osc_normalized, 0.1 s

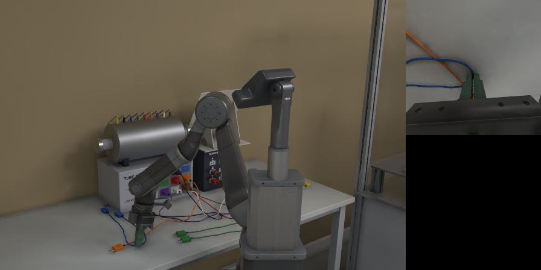R 192 405 16, -7 16 -98, -90 -43 0, 3. Base. Camera -1227 218 781, 97 -2 -25, -2 -100 1

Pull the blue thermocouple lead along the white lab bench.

[-0.081, -0.051, 0.004, 0.000, 0.000, 0.000, 1.00, 0.000, 0.000, 0.000]
